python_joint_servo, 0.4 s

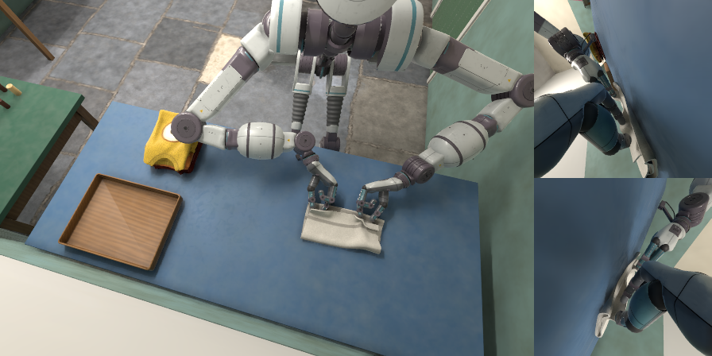R joints 93 45 -98 136 -19 -64 1, 616 0 41, 95 -14 -29, 12 99 -10, 8, tips 21 38 153, 24 79 155, 9 55 93. L joints 68 76 -66 128 34 1 -53, 632 186 40, 92 -25 -29, 27 96 2, 10, tips 22 -37 153, 24 -80 155, 9 -55 90. Torso joints 350. Base. Camera 952 -145 1053, -39 -6 -92, -11 99 -2
right.servo_j([1.618, 0.777, -1.704, 2.376, -0.328, -1.122, 0.024])
right.gripper.move(0.008)
right.move_thumb(0.021, 0.038, 0.153)
right.move_index(0.024, 0.079, 0.155)
right.move_middle(0.009, 0.055, 0.093)
left.servo_j([1.187, 1.325, -1.148, 2.232, 0.587, 0.017, -0.918])
left.gripper.move(0.010)
left.move_thumb(0.022, -0.037, 0.153)
left.move_index(0.024, -0.080, 0.155)
left.move_middle(0.009, -0.055, 0.090)
torso.move(0.350)
base.move(0.000, 0.000, 0.000)

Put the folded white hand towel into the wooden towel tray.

right.servo_j([1.662, 0.783, -1.642, 2.458, -0.081, -1.175, 0.087])
right.gripper.move(0.021)
right.move_thumb(0.021, 0.029, 0.153)
right.move_index(0.022, 0.087, 0.155)
right.move_middle(0.008, 0.054, 0.093)
left.servo_j([1.468, 1.396, -1.377, 2.317, 0.781, -0.086, -0.831])
left.gripper.move(0.021)
left.move_thumb(0.021, -0.029, 0.153)
left.move_index(0.022, -0.087, 0.155)
left.move_middle(0.009, -0.054, 0.092)
